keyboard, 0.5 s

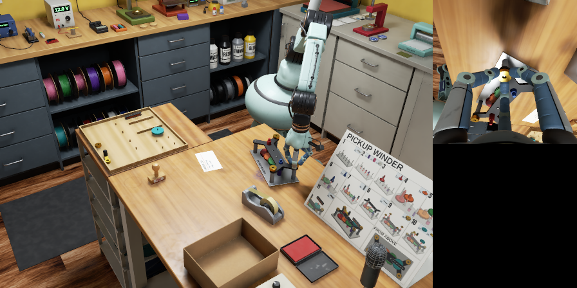R 296 939 1265, 0 100 2, -98 0 -22, 20, tips 0 -19 146, 15 8 146, -16 9 147. Base. Camera 1824, 0 56 83, 100 -1 0

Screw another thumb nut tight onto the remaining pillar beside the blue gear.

> e55 j1 x15 index 1 1 1
